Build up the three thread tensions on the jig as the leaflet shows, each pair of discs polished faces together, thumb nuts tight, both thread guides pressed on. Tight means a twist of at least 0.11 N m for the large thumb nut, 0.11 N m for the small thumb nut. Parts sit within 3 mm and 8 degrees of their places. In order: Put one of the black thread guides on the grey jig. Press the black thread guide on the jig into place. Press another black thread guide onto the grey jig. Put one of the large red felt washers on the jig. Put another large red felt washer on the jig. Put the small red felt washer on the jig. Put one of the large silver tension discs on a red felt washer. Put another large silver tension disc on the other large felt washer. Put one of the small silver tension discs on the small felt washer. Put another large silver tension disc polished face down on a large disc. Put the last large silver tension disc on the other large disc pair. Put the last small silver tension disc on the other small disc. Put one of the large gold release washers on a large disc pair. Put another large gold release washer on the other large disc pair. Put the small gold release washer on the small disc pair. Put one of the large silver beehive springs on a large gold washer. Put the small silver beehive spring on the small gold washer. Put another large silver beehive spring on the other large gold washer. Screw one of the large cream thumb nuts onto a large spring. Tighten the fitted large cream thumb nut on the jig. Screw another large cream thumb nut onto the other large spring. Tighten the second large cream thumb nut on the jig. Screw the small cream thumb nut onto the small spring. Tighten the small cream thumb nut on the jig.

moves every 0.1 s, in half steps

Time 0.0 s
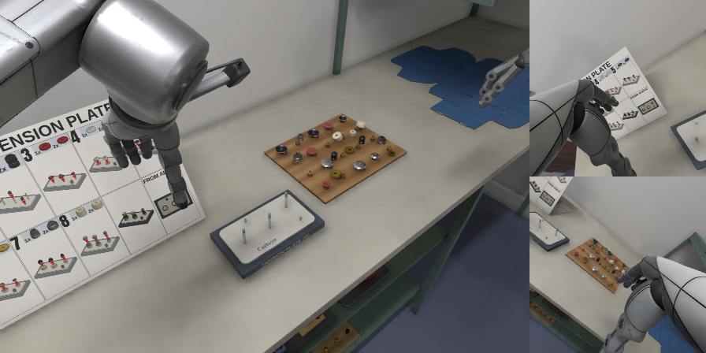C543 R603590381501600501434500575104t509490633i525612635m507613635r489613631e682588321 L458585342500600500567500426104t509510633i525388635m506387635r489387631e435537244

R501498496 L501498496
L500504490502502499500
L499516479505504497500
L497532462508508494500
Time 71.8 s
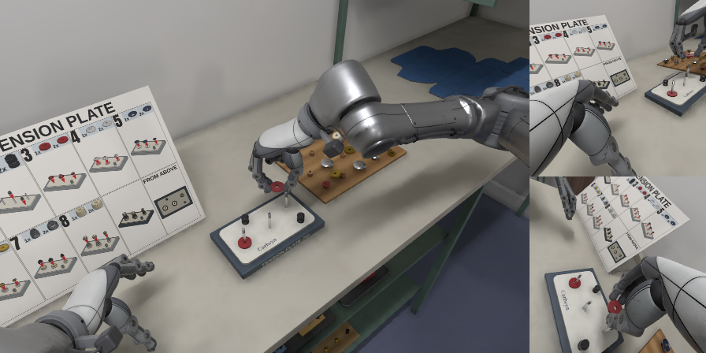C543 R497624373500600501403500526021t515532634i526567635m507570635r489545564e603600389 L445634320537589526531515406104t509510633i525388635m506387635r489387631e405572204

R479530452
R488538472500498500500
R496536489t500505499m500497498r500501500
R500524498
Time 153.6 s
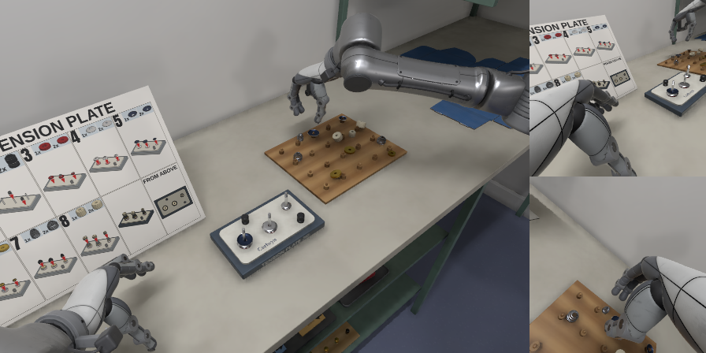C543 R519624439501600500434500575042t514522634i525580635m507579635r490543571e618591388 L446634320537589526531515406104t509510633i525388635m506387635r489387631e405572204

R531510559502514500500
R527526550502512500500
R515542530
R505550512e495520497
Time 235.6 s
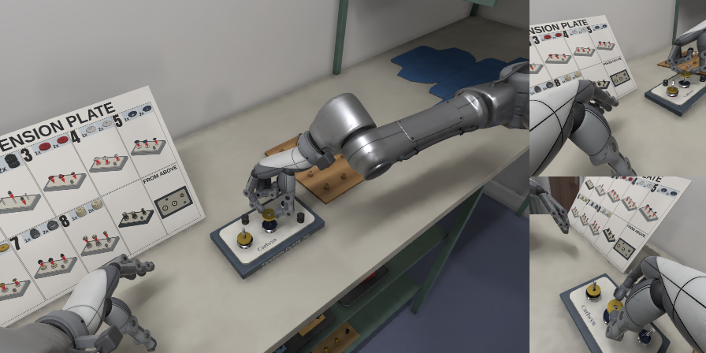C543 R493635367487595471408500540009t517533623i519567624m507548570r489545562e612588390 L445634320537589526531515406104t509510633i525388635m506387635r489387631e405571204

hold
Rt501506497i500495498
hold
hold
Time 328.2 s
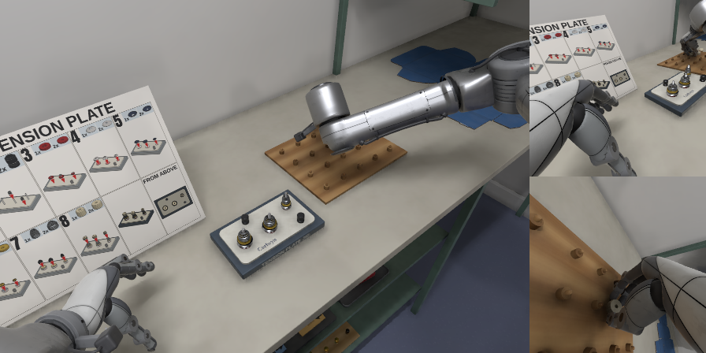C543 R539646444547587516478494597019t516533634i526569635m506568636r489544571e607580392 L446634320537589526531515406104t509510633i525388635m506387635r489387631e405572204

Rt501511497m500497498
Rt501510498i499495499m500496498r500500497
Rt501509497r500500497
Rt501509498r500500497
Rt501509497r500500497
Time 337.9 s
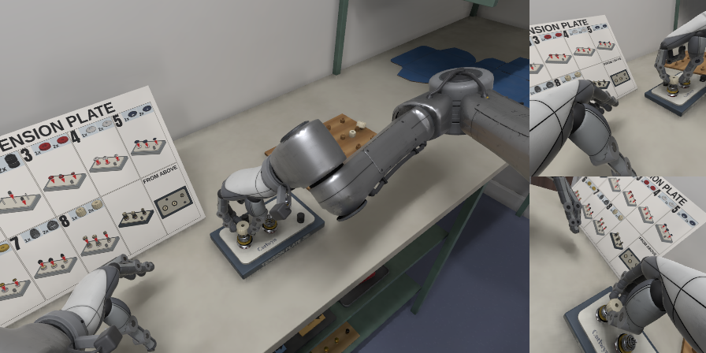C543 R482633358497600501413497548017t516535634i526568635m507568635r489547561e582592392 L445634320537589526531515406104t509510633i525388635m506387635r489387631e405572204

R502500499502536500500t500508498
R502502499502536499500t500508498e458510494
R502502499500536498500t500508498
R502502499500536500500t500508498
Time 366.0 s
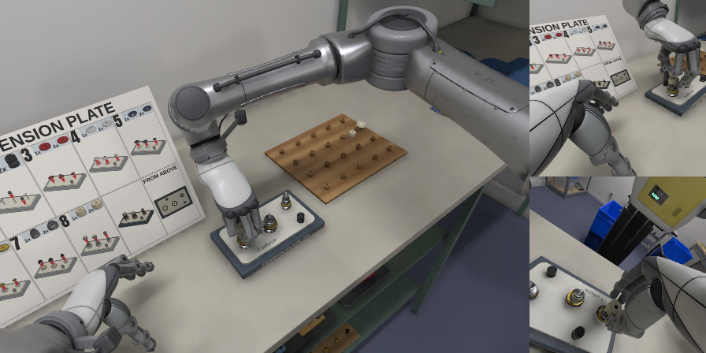C543 R482633357499600499552500415026t515529634i526572636m507571636r489544571e548563387 L445634320538589526531515406104t509510633i525388635m506387635r489387631e405572204

Rt501504500i500494499m500494499
Rt501504500i500494500m500494500
Rt500499500i500494500m500495500
Rt500503499i500499499m499499499
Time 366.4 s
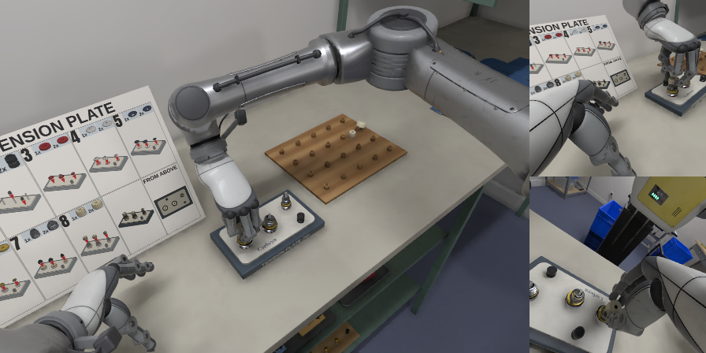C543 R482633357499600499552500415019t515531635i526567636m507566636r489544571e548563387 L445634320538589526531515406104t509510633i525388635m506387635r489387631e405572204

Rt501508498i499498498m499498498r500500498
Rt501511497i499498498r500500497
Rt501510498i499496499m500497499
Rt501508498r500500497
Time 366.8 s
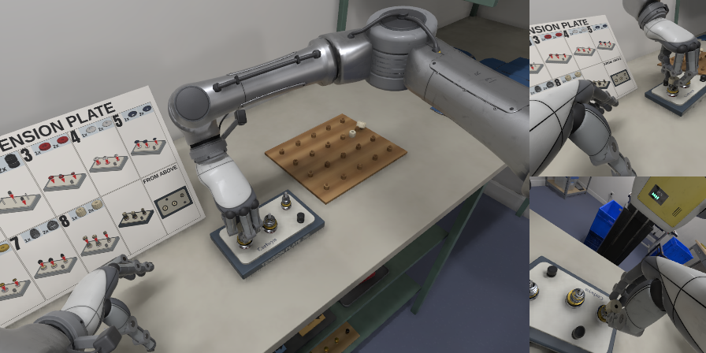C543 R481633357499600499552500415018t516533634i526567635m506566635r489544569e548563387 L445634320538589526531515406104t509510633i525388635m506387635r489387631e405572204

R504498499500504500500t500508498r500500497
R504500499500514500500t500508498r500500497e506496501
R504500499500526500500t500508498r500501497
R504498499500540500500
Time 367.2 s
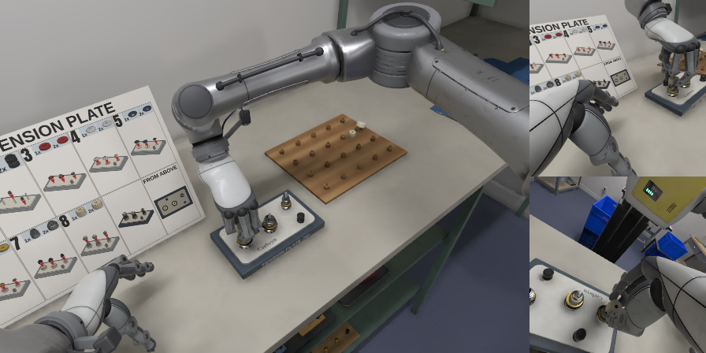C543 R481633357499600499547500412018t516532634i526567635m507566635r489544566e549562387 L445634320538589526531515406104t509510633i525388635m506387635r489387631e405572204

R504500501500550502500t500508498r500501497
R504500501500554502500t500508498r500501497
R504498501500554502500t500508498e544490514
R504498501500554500500t500508498r500501498
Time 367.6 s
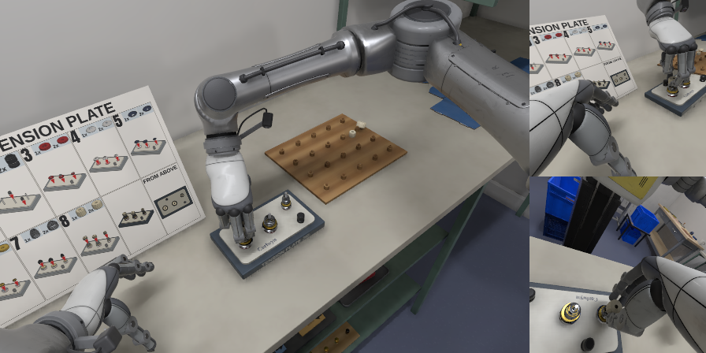C543 R481633357499600500509500400018t516532634i526567635m507566635r489546562e558561390 L445634320538589526531515406104t509510633i525388635m506387635r489387631e405572204

R504498501500554502500t500508498
R504498499500554502500t500508498m500496498r500501499e545488511
R504498499500554502500t500508498
R504498499500554502500t500508498e540478505
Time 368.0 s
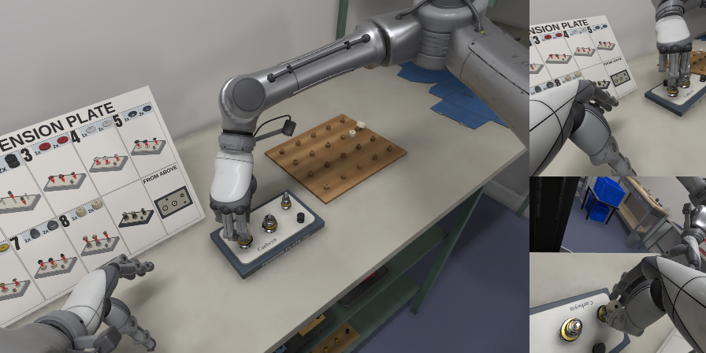C543 R481633357499600501471501404018t516532634i526567635m507566635r489547560e567557392 L445634320538589526531515406104t509510633i525388635m506387635r489387631e405571204

R502498500500554502500t500508498
R502498500500554502500t500508498
R502498500500554502500t499508498e526462496
R502498499500556502500t499508498m500497499
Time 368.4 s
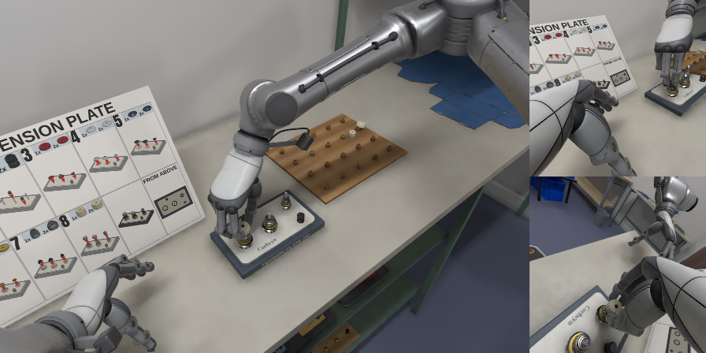C543 R481633357500600501437500422018t516533634i526567635m507566635r489547560e574550392 L445634320538589526531515406104t509510633i525388635m506387635r489387631e405572204

R502498500500556500500t499508498
R502498500501554502500t499508498i499495499
R504500501501554502500t499508498
R505500497500552502500t499507499
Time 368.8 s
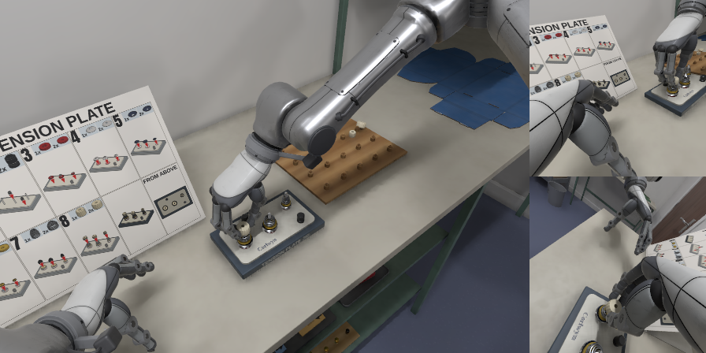C543 R481633358500600502412501452017t516533634i526568636m507566635r489547560e576539390 L445634320538589526531515406104t509510633i525388635m506387635r489387631e405572204

R505500495500552502500t499507498
R505500497500554502500t499508498
R504500499500554502500t499508498
R505500497500554502500t499507498
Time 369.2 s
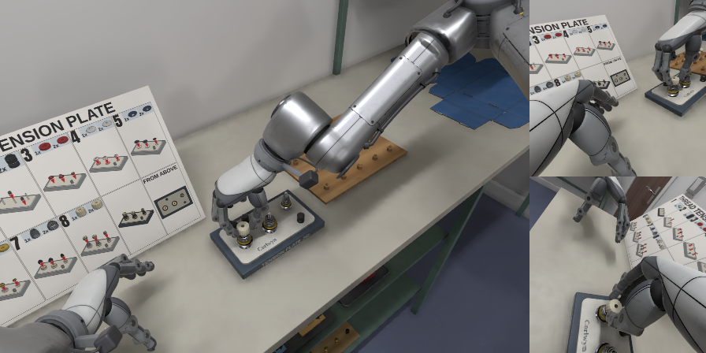C543 R481633358500600501401501488017t516533634i526567636m507566635r489547560e583551393 L445634320537589526531515406104t509510633i525388635m506387635r489387631e405572204

R505500497500554502500t499507498
R503500497501554502500t499507498i499494498
R503500497502554500500t499506498m500496498
R503498497500554500500t499506498e465520500
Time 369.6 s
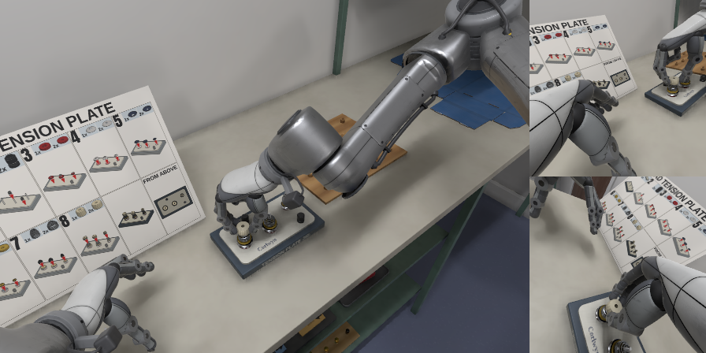C543 R481633358500600501402499522018t516533634i526567636m507566635r489547560e582560394 L445634320537589526531515406104t509510633i525388635m506387635r489387631e405572204

R503498497500554500500t499506498
R503500497500554500500t498507499m500496499
R502500499502554499500t498507499
R502500499502554499500t498507499e442506492
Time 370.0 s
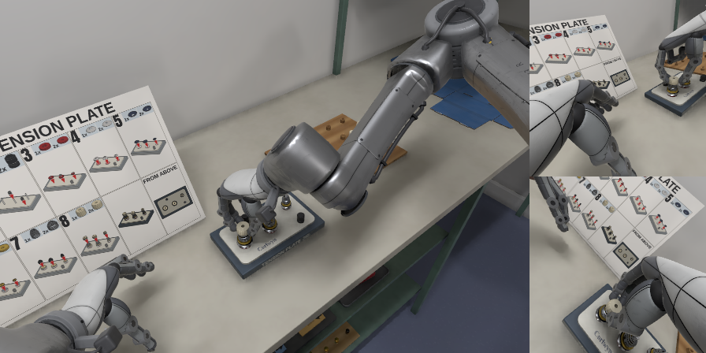C543 R481633358500600501421500561018t516533634i526567636m507566635r489547560e574563394 L445634320538589526531515406104t509510633i525388635m506387635r489387631e405572204

R503500497500554498500t498507498
R502500499500554498500t498507498
R502500499500554498500t498507498
R502500499502554499500t498507498
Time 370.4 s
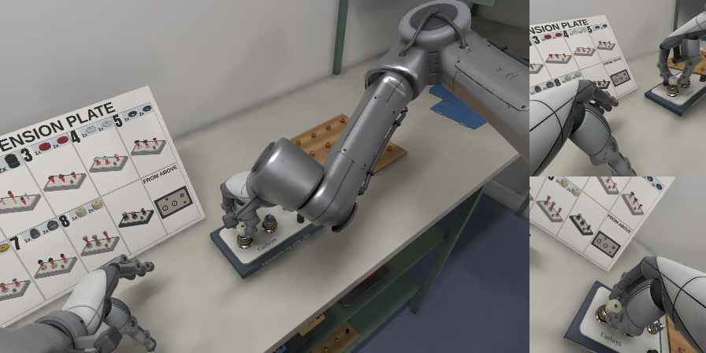C543 R482633358500600500449500586017t516533634i526567635m507566635r489547560e563564392 L445634320537589526531515406104t509510633i525388635m506387635r489387631e405572204

R503500497502554499500t498507498e442506484
R503500497500554498500t498507498m500497499
R500500498500550498500t498507498e445486479
R500498498500540498500t498507498e455474481
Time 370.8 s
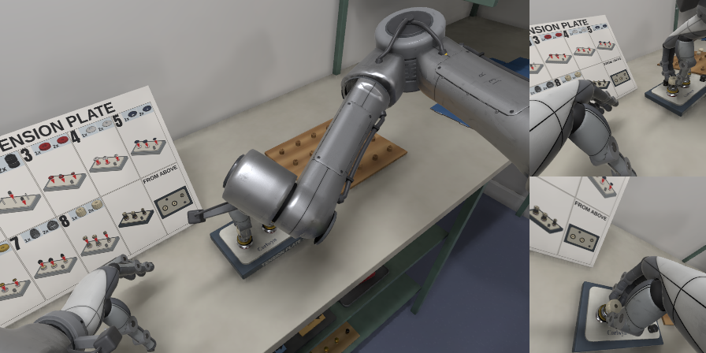C543 R482633358500600500485500599017t516533634i526567635m507566635r489547560e552564389 L445634320537589526531515406104t509510633i525388635m506387635r489387631e405572204

R502498499500528498500t498507498
R502498499t498508498
Rt498508498
Rt498508498
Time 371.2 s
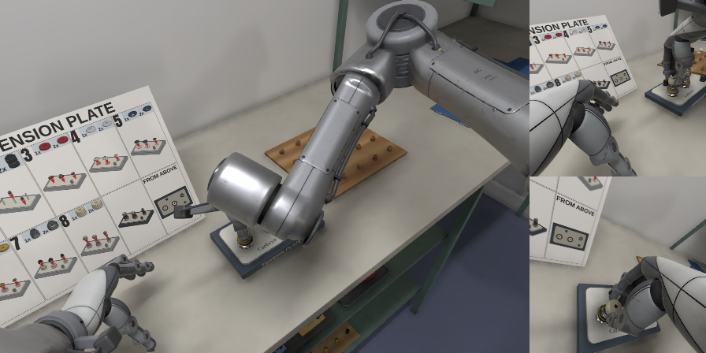C543 R482633358501600500497500600018t516532634i526567635m507566635r489547560e549562387 L445634320538589526531515406104t509510633i525388635m506387635r489387631e405572204

Rt498508498
Rt498508498
Rt498507499i499496499
Rt499503499i500498499m500499499
Rt500500499i500501500m500501500
Rt500499500
Rt500499500m500501500
Rt500499500i500501500m500501500
Rt500498500i500502500m500502500
Rt499495500i500507500m500507500r500499502
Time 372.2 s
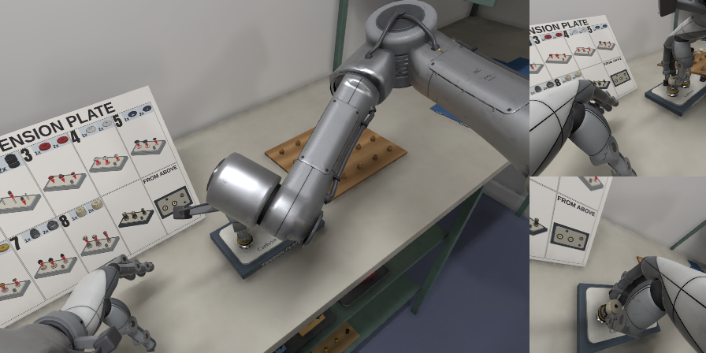C543 R482633358501600500497500600022t515530634i526569636m507568635r489547560e548562387 L445634320538589526531515406104t509510633i525388635m506387635r489387631e405572204

Rt499494500i500507500m500510500r500498505
Rt499496500m500507500r501497507
Rr500498507
Rr500499506
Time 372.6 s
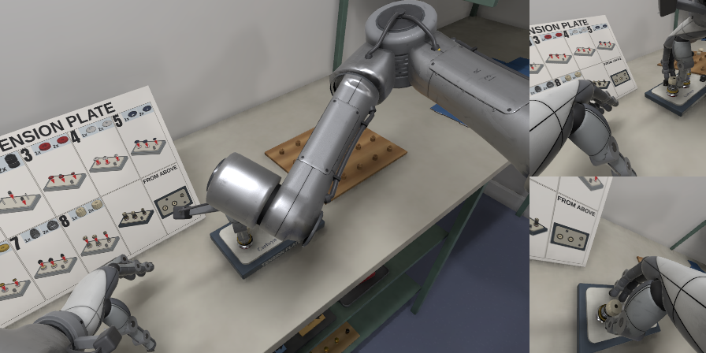C543 R482633358501600500497500600035t514525634i526576636m507577635r489544568e548562387 L445634320538589526531515406104t509510633i525388635m506387635r489387631e405572204

hold
R502498500500488500500
R504498501500468500500
R506498501500446502500e546490515
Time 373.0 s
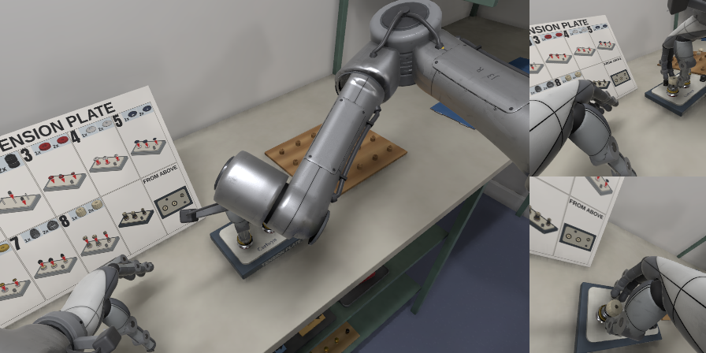C543 R481633358502600500482500598035t514525634i526576636m507577635r489544571e551561388 L445634320538589526531515406104t509510633i525388635m506387635r489387631e405572204

R506500501500428502500
R504498501500418502500
R504498501500414502500e586492520
R502498499500414502500
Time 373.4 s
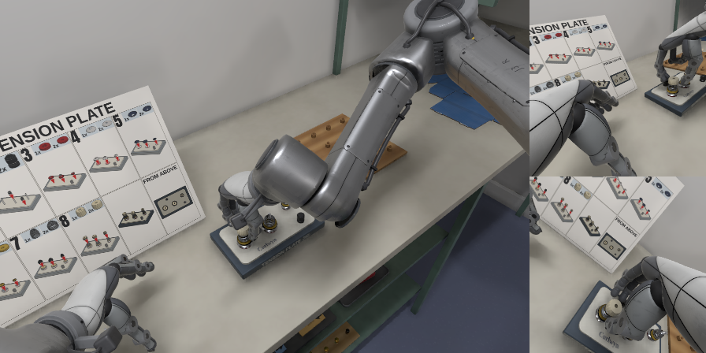C543 R481633358501600501431500572035t514525634i526576636m507577635r489544571e565559392 L445634320538589526531515406104t509510633i525388635m506387635r489387631e405572204

R502496499500414502500
R502496500498414501500e574486507
R502498500498414501500
R502498500498414501500e544464498
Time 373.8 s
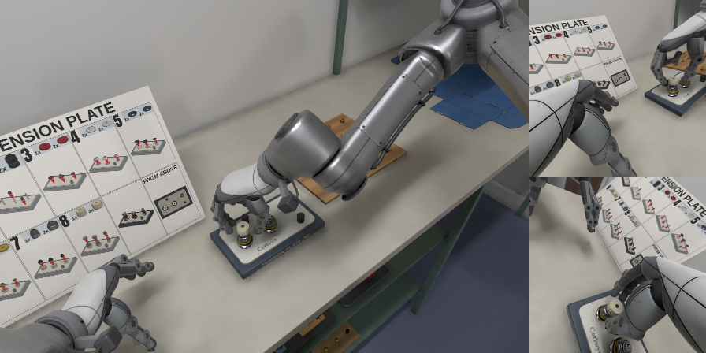C543 R481634357501600502402501519035t514525634i526576636m507577635r489544571e579556394 L445634320538589526531515406104t509510633i525388635m506387635r489387631e405572204

R502498500498416501500
R502496500498424501500
R502496500498436501500e470416479
R500496498498444501500
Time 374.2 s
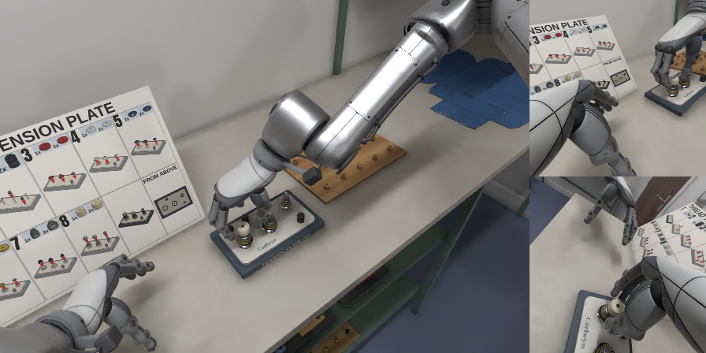C543 R482634357500600501405500468035t514525634i526576636m507577635r489544571e580543391 L445634320537589526531515406104t509510633i525388635m506387635r489387631e405572204

R500494502500452502500e429394454
R499496504502464500500e450442470
R500496500500470500500
R503498495499470498500
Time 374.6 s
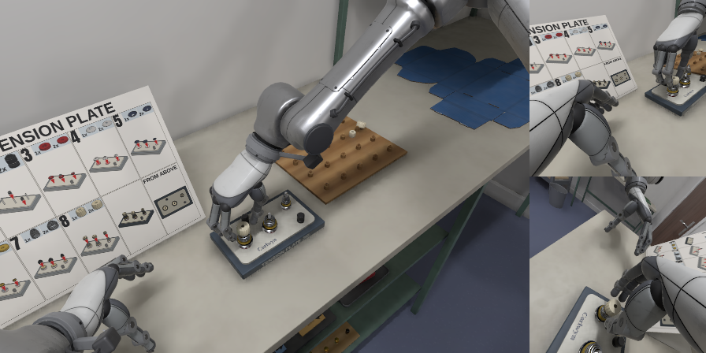C543 R481633358499600501417499444035t514525634i526576636m507577635r489544571e572532386 L445634319538589526531515406104t509510633i525388635m506387635r489387631e405572204

R507498497500470498500
R506498499500470500500
R502500499500456500500
R500500498500434498500e476574515
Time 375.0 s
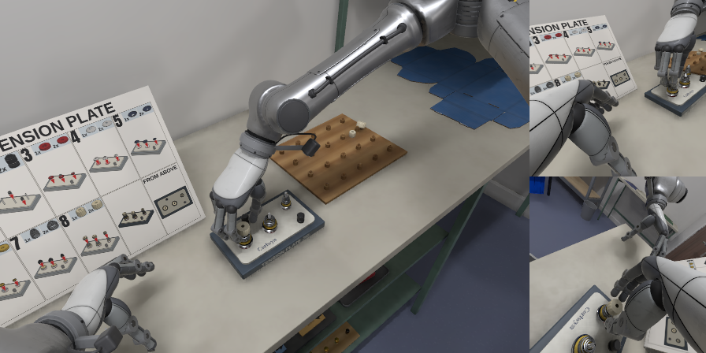C543 R482633358499600501431500427035t514525634i526576636m507577635r489544571e574544391 L445634320537589526531515406104t509510633i525388635m506387635r489387631e405572204

R500500498500420498500
R500498498498414500500e438556500
R500498500498414500500
R500498498500414498500
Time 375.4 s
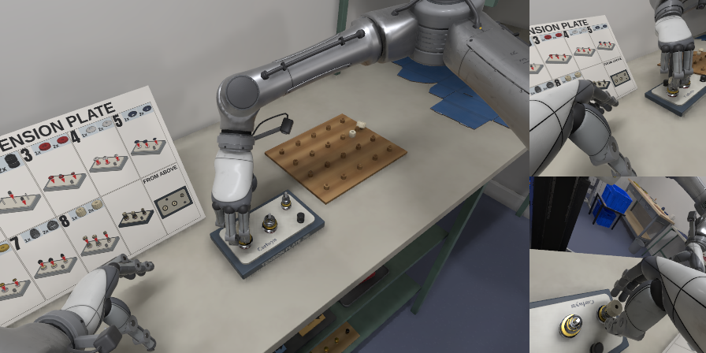C543 R481633357498600500484499401035t514525634i526576636m507577635r489544571e564555392 L445634320537589526531515406104t509510633i525388635m506387635r489387631e405571204

R500500498502416499500e417526478
R500500498502416499500
R500498500502428499500
R502498500503446497500
